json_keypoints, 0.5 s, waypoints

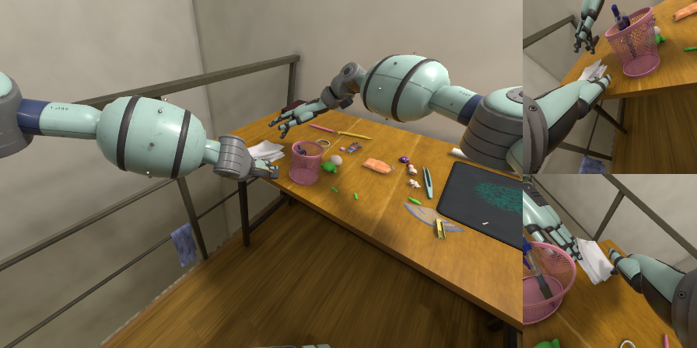R 708 -151 800, 2 5 -100, 44 90 5, 10, tips 55 104 74, 21 105 125, 4 153 102, -18 145 97. L 552 -16 724, 3 -8 -100, -97 26 -5, 30, tips 55 -104 74, 27 -143 97, 4 -154 101, -17 -145 98. Camera 129 -4 1125, 78 -3 -62, -4 -100 0
{"right": {"points": [705.9, -157.0, 920.2, 701.8, -165.0, 799.6, 715.1, -137.9, 801.2], "thumb": [55.4, 103.9, 74.1], "index": [20.6, 104.8, 124.5], "middle": [4.0, 153.4, 101.6], "ring": [-17.8, 144.7, 97.0]}, "left": {"points": [548.6, -5.8, 843.9, 527.9, -9.2, 723.2, 576.0, -21.9, 725.6], "thumb": [55.4, -103.8, 74.2], "index": [26.9, -143.3, 96.9], "middle": [4.4, -153.9, 101.1], "ring": [-17.2, -145.0, 97.7]}}

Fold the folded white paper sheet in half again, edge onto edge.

{"right": {"points": [707.8, -157.0, 918.0, 703.5, -164.7, 797.4, 716.7, -137.8, 799.0], "thumb": [56.1, 103.6, 74.0], "index": [20.7, 105.6, 124.5], "middle": [4.0, 153.0, 102.0], "ring": [-17.9, 144.7, 97.0]}, "left": {"points": [550.1, -5.9, 843.2, 539.3, -12.0, 722.9, 567.4, -19.4, 724.3], "thumb": [55.7, -103.9, 74.7], "index": [26.8, -143.3, 96.8], "middle": [1.9, -124.9, 124.2], "ring": [-17.3, -144.9, 97.9]}}
